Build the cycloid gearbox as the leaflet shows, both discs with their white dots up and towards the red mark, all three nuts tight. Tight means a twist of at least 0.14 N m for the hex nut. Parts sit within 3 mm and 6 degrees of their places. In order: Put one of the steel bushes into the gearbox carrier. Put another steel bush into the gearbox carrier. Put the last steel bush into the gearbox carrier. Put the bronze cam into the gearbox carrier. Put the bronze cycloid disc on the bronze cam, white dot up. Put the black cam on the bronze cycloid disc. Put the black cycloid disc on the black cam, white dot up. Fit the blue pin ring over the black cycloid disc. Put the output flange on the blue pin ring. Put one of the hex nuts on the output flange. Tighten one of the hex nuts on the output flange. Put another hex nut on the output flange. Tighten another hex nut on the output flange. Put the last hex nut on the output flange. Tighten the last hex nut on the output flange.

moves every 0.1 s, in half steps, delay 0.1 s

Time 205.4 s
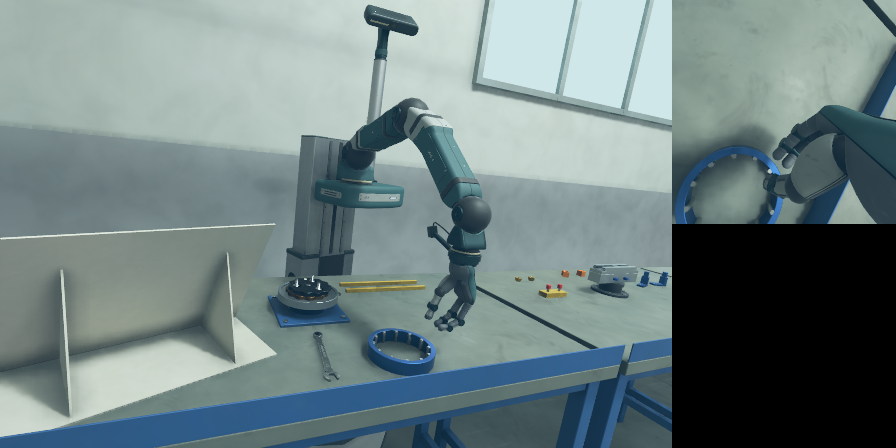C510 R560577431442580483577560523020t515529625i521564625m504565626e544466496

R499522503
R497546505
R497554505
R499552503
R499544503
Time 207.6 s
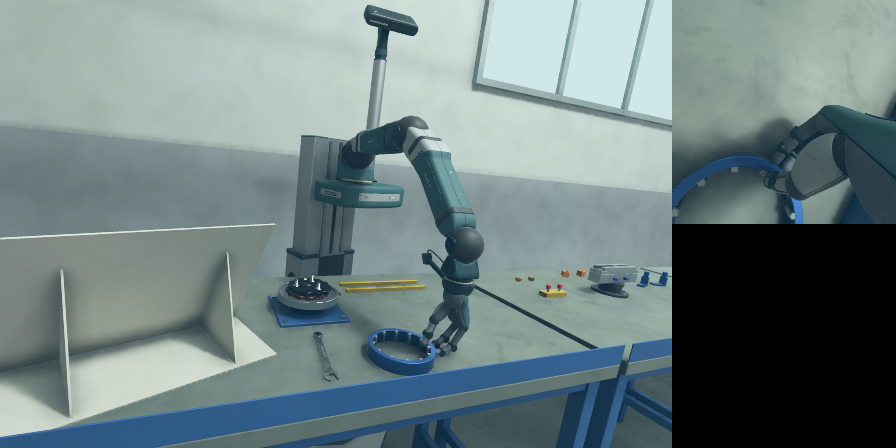C510 R560593431442580483577560522010t515532625i521556624m505559625e545477494

hold
hold
R500502500
R500500500
R500496500
R500488500
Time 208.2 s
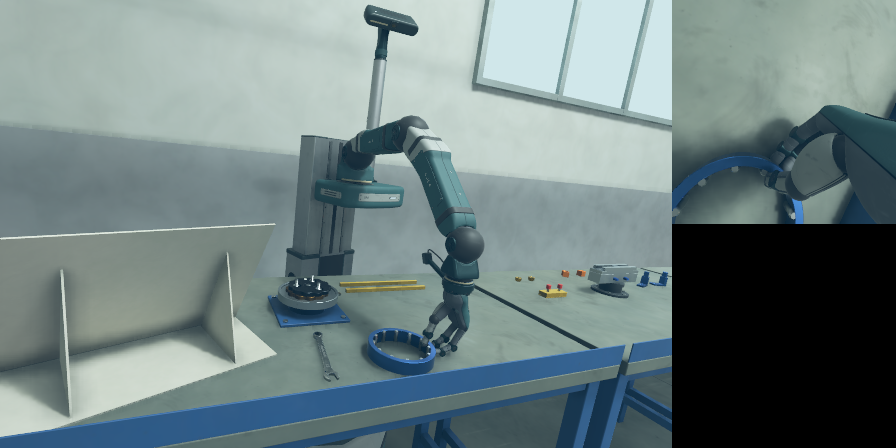C510 R560593432442580483577560523010t515533625i521556624m504559625e545477494

R500474500
R496456501500504500500
R487438506500510500500
R475426508498518501500
R458428514498530501500
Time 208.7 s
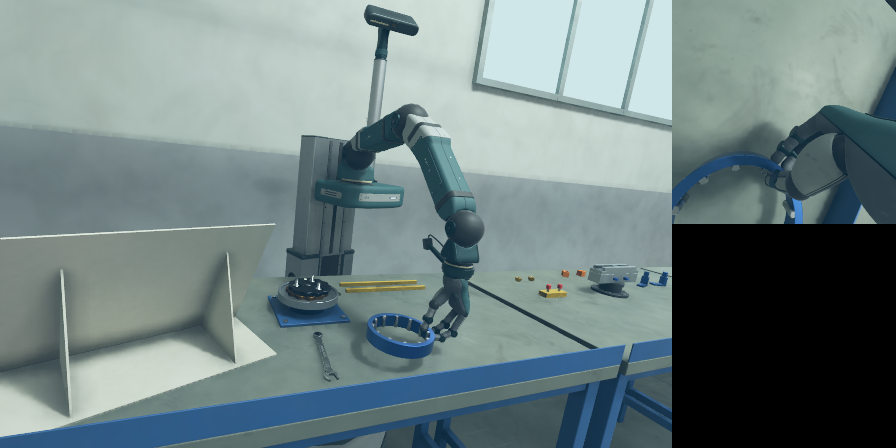C510 R558583432442580486578560518010t515534624i521557625m504560625e544470495

R443442519500540500500
R433458520500546500500
R429470520500548500500
R427478520498552501500
R427484520498552501500i499484493m501488495
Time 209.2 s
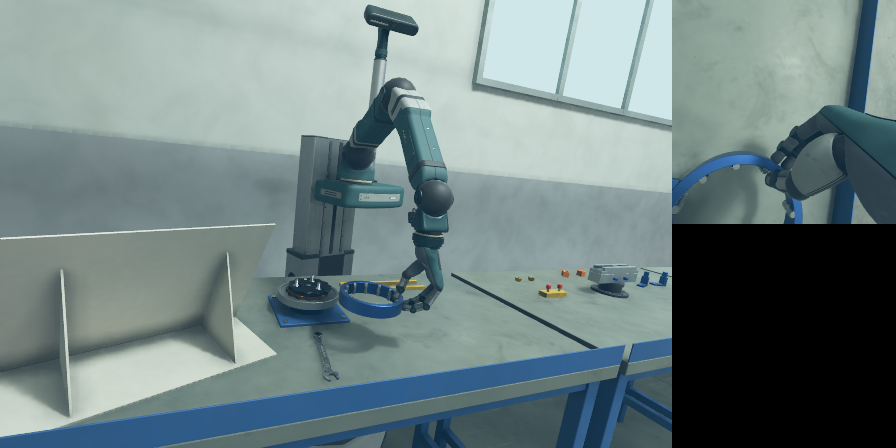C510 R541571438441580509579560485009t515534624i521557625m504560625e534454498

R425488521500554500500
R423490521500554500500
R423488521498554501500
R421488522500556500500
R421488522500556500500
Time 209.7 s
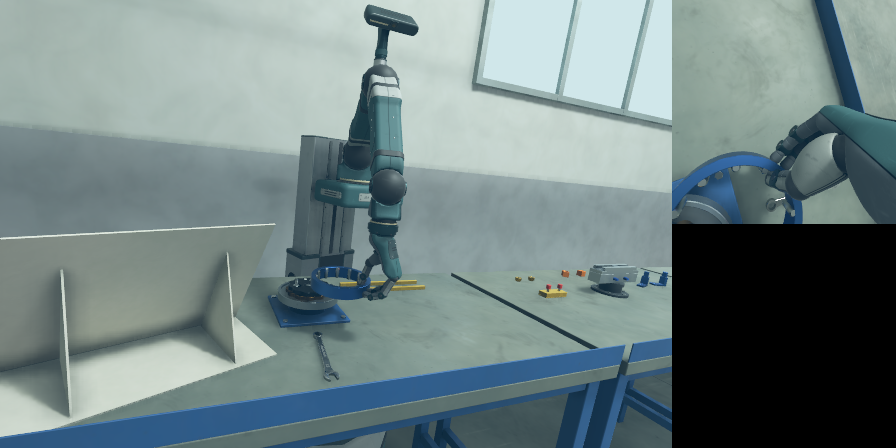C510 R520568445454582535562558447009t515534624i522557625m505560625e521446501

R419490523499556498500
R419492523497556499500
R420494525499556498500
R423496523499552498500
R433500520500546500500
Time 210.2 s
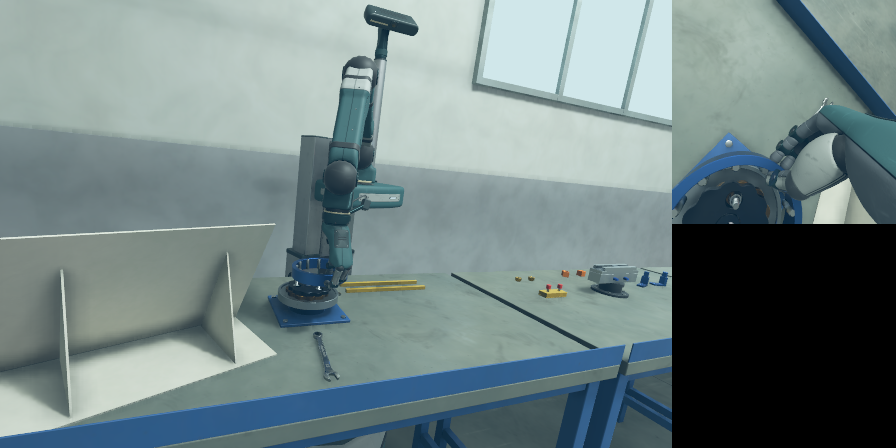C510 R499567452480583552526556421009t515534624i522557625m505560625e508441504

R453506516502534499500
R470510510502520499500
R485506505502510499500
hold
R500498500
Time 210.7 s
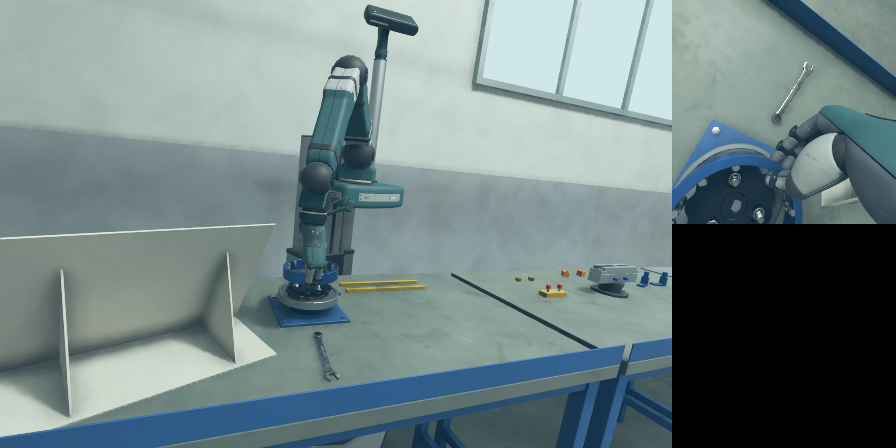C510 R490569455493583555507555417009t515534624i522557625m505560625e500441505

R500498500503498501500t504529487m500488494
hold
R500500500
R500512500
R498526501
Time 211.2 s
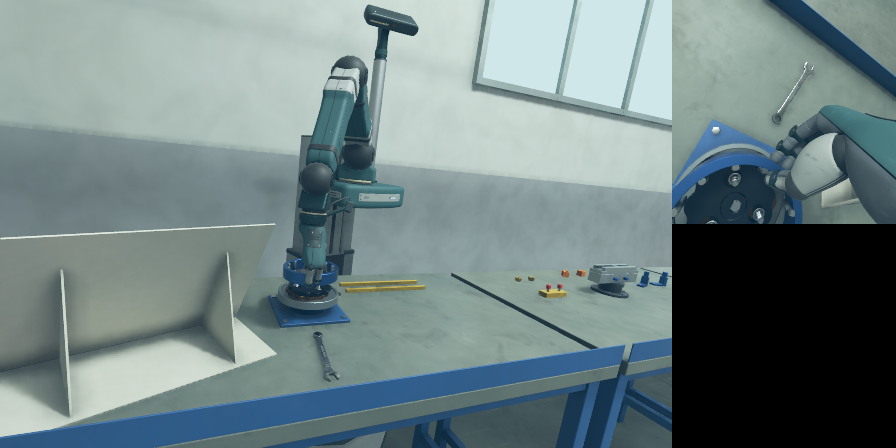C510 R490569455492583555508555417009t516534624i522557625m505560625e500441505

R498528501
R500522500
R500516500
R501516502
R501516502
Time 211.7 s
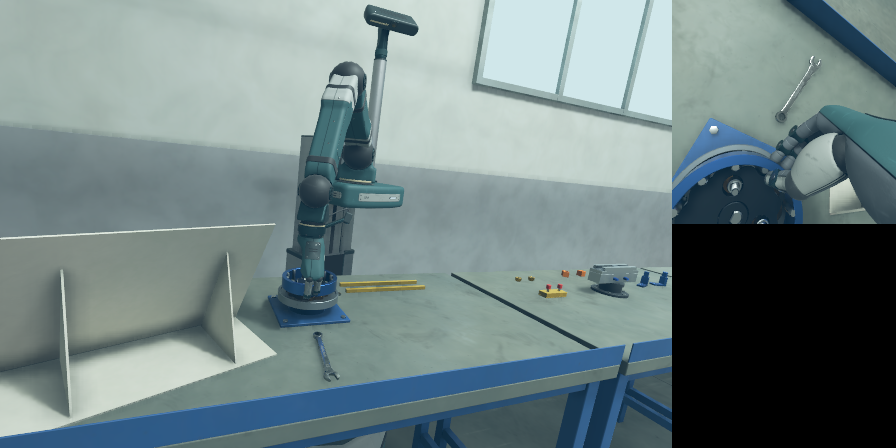C510 R490576455492583555508555417009t516534624i522557625m505560625e500446502

R500514500
hold
R500500500
hold
hold
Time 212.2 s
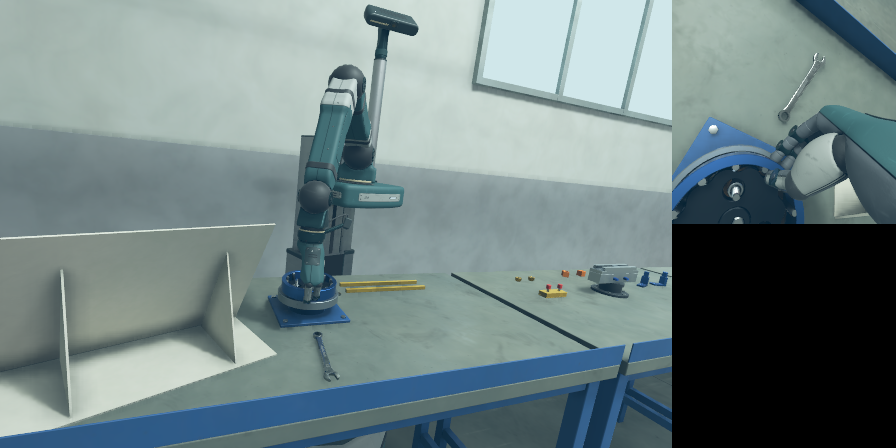C510 R490579455492583555508555417008t516535624i522557625m505560625e499448501

R498500501500500500500t503522492i498488495m500491496
Rt501508498i499496499m500497499
Rt500499500i500501500m500501500
Rt500498499i501503500m500503500
Rt500497500i501504500m500505500
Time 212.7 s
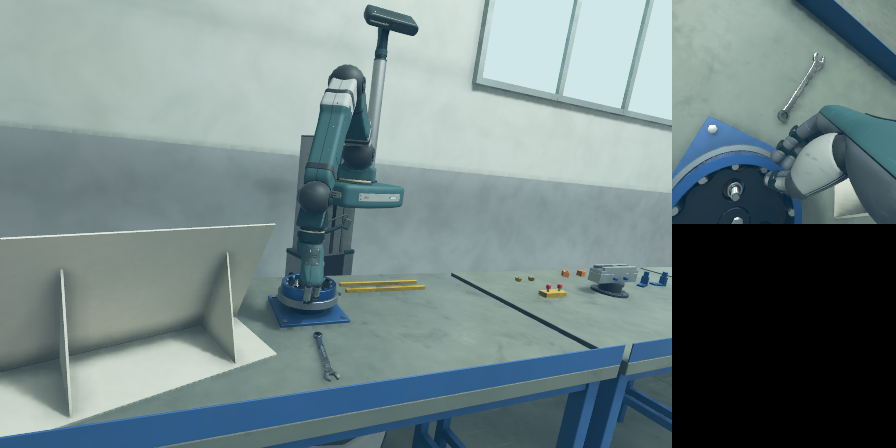C510 R490579455492584554508555417012t516533624i522559625m505560625e499448501

Rt500497500m500503500
hold
Ri499501500
Ri498501500m499500500
hold
Rt499499500i499501500
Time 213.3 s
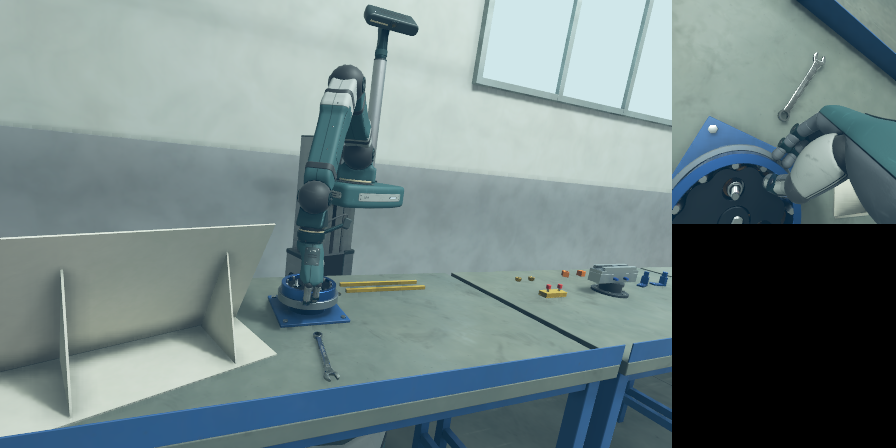C510 R490579455492583555508555417018t516530624i521563625m504564625e499448501

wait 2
R500476500
R499454503498502501500
R490440514488510502500
R478436528476520504500
R464446544464532506500
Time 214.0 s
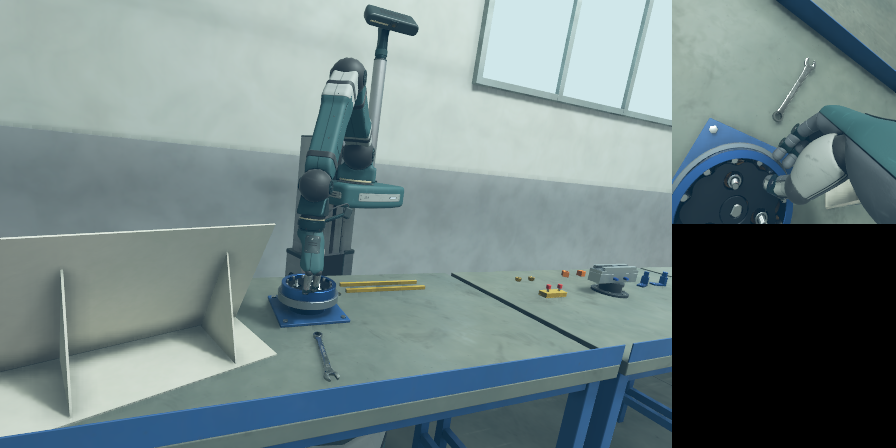C510 R489571456493585552505552415020t515529624i521564625m504564625e500441506

R456462557454540507500
R453472560449544506500
R454476558451542506500
R463482548461534504500
R473488534473522503500
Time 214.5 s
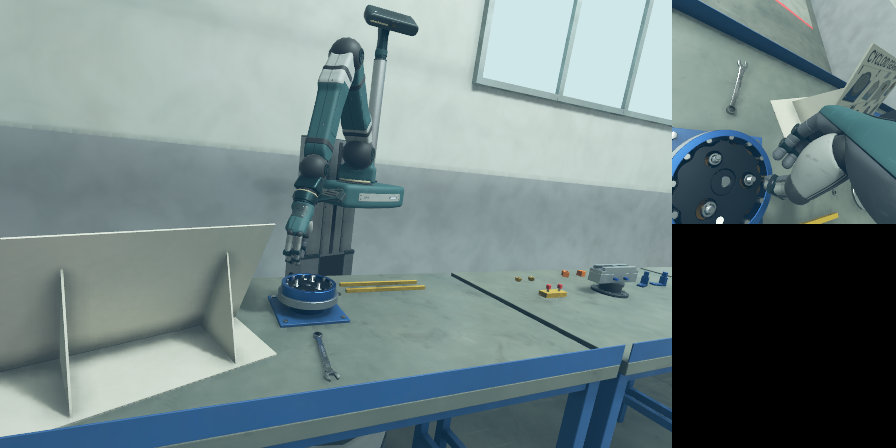C510 R478561468501599513469512406020t515529624i521564625m504564625e496424523

R484496516486510503500
hold
R496500501
hold
hold
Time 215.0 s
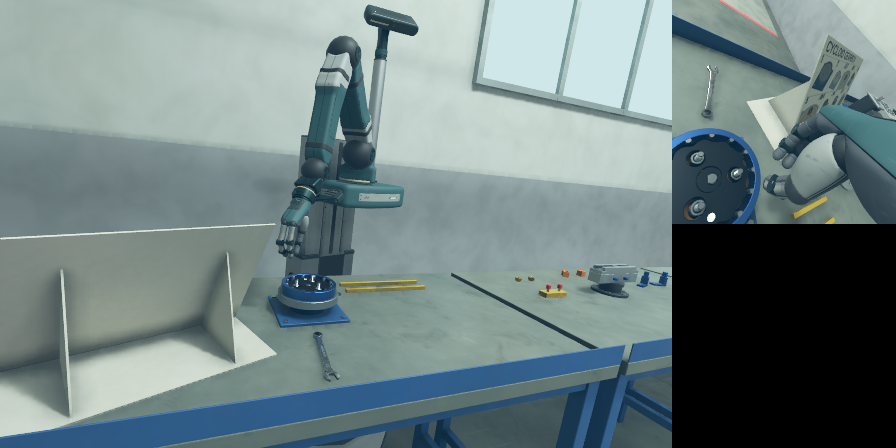C510 R475559472500600500460500409020t515529624i521564625m504564625e494423526

hold
hold
R497502499
hold
hold
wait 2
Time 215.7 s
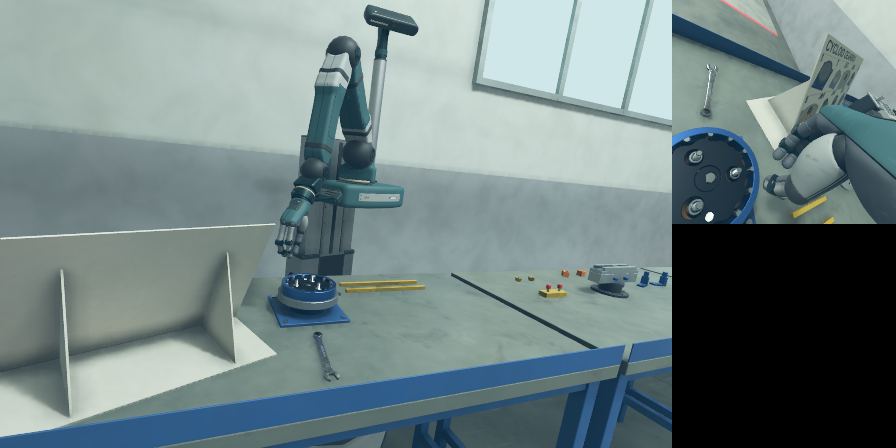C510 R474559472500600500460500408020t515529624i521564625m504564625e494423526

Rt500496501i500506502m500497498
Rt500484503i498520503m501485486
Rt500472502i496529501m501480468
Rt500466498i495530497m501487461
Rt500475496i496522496m501497469
Rm501500483
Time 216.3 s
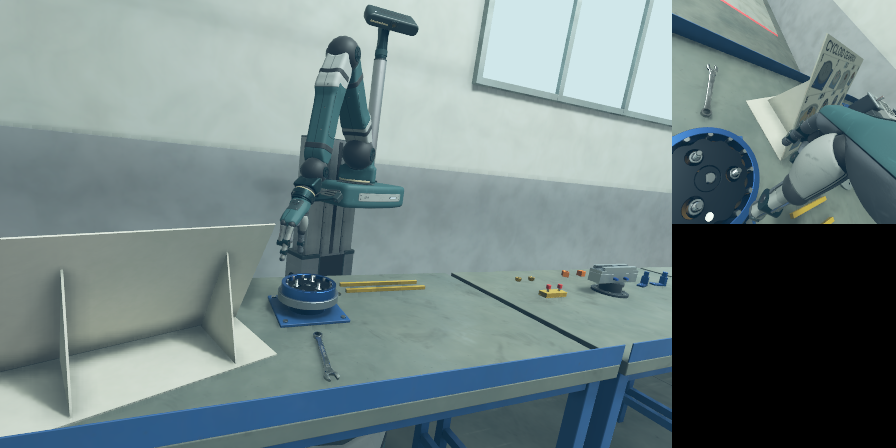C510 R474559472500600500460500408059t515497626i517598626m505544587e494423526

Rm501499492
hold
hold
B499500505
B498500514
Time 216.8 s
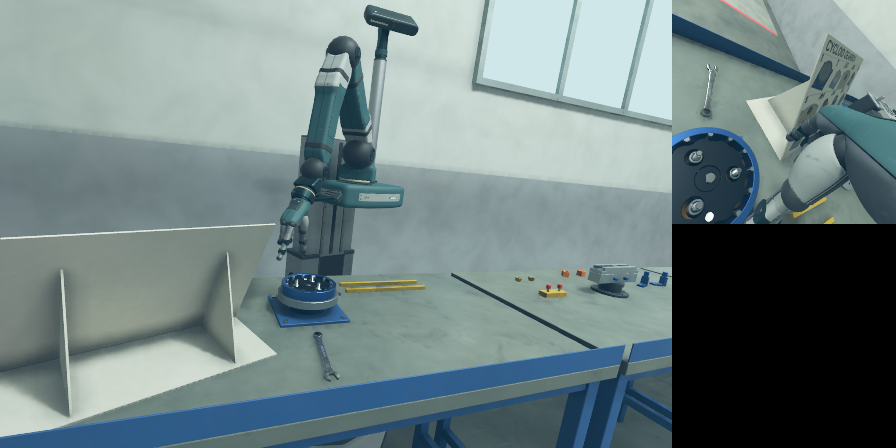C510 R475559472500600500460500408070t515488623i515604624m506543575e494423526

B497500525
R503500501 B496500534
B495500543
B493500551
B492500559
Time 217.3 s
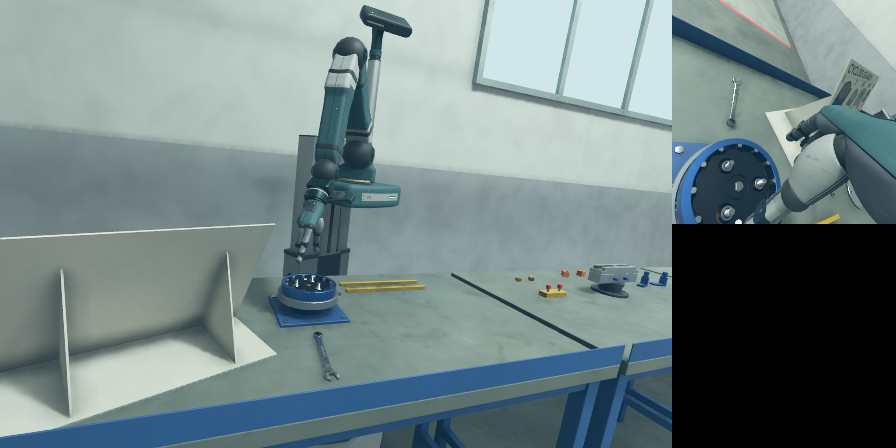C510 R487559471500600500471500404070t515488623i515604624m506543575e499423526

B492499565
B491499571
R502500499 B490499575
B490499577
B490499578
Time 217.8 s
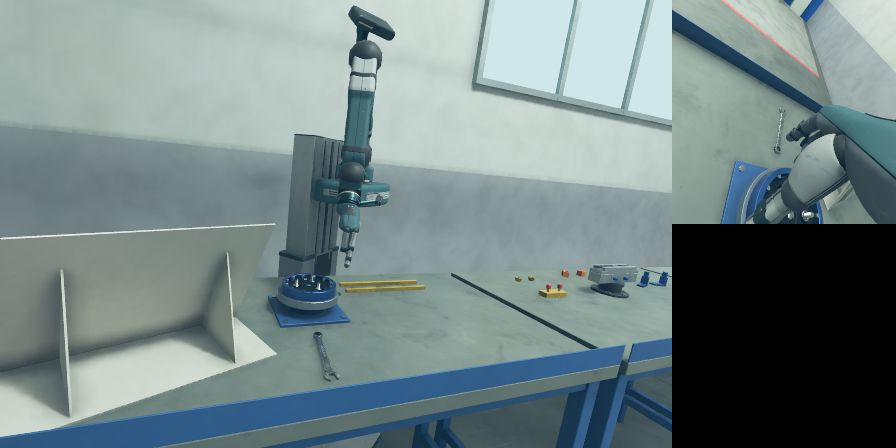C510 R514559473500600500497500400070t515488623i515604624m506543575e511423530

R502500499 B490499580
B490499578
B490499576
B491499573
B492499569
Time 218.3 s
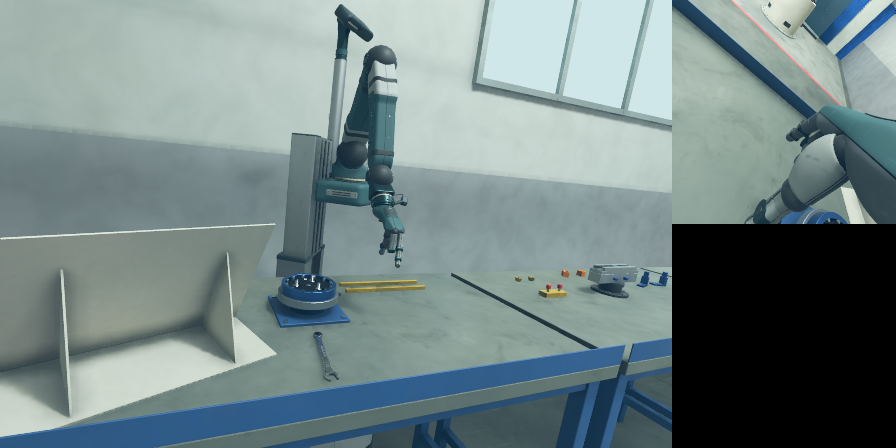C510 R542559484500600500527500404070t515488623i515604624m506543575e522423537

B492499563
R500500500 B493499556
B494499548
B495499539
B496500531
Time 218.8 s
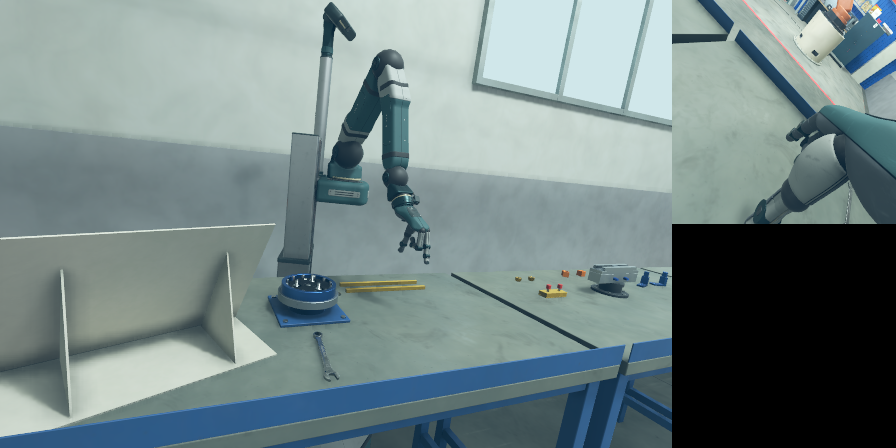C510 R560559498500600500547500412070t515488623i515604624m506543575e530423545

R499500498 B497500521
B499500511
B498500502
B491500497
B481500493
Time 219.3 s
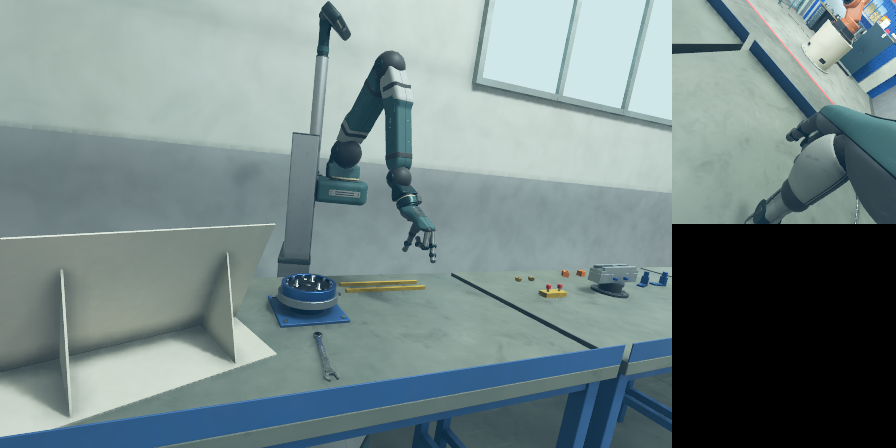C510 R563560501500600500552500414070t515488623i515604624m506543575e531423548

B472500488
B463500483
B455501480
B447501478
R496498499 B442501478
